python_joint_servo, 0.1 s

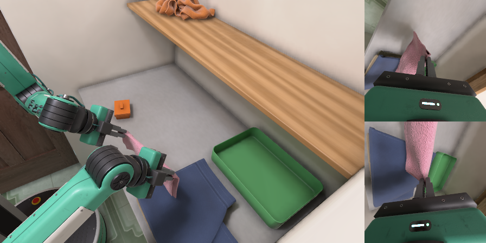R joints 22 26 -30 105 -151 68 -105, 647 -162 196, 59 30 -75, 43 66 61, 5. L joints 16 -1 -50 107 -30 -106 3, 514 15 194, 59 30 -75, 38 71 59, 5. Torso joints 816. Base. Camera 607 -471 716, 15 69 -70, 98 -17 5
right.servo_j([0.389, 0.459, -0.522, 1.826, -2.634, 1.183, -1.832])
right.gripper.move(0.005)
left.servo_j([0.281, -0.016, -0.877, 1.871, -0.521, -1.842, 0.060])
left.gripper.move(0.005)
torso.move(0.816)
base.move(0.000, 0.000, 0.000)

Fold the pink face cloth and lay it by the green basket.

right.servo_j([0.389, 0.459, -0.523, 1.825, -2.635, 1.182, -1.833])
left.servo_j([0.281, -0.016, -0.878, 1.870, -0.523, -1.841, 0.062])
left.gripper.move(0.004)
